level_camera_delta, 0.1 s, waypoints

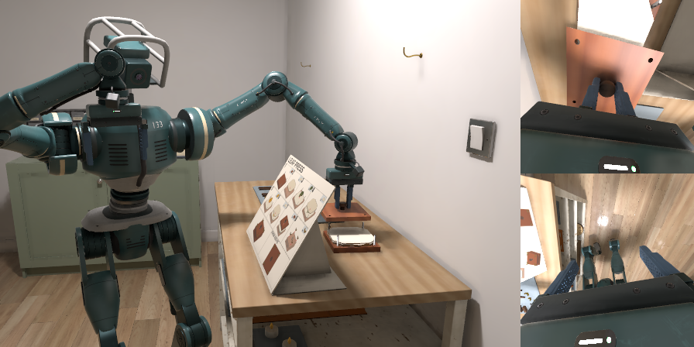R -329 181 929, 0 100 0, -85 0 -53, 110. L 274 410 1292, 0 100 1, -100 0 -9, 27. Base. Camera 516, 0 23 97, 100 0 0

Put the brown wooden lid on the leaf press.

R500501500500500500500 L510502455498493500473 B500500500
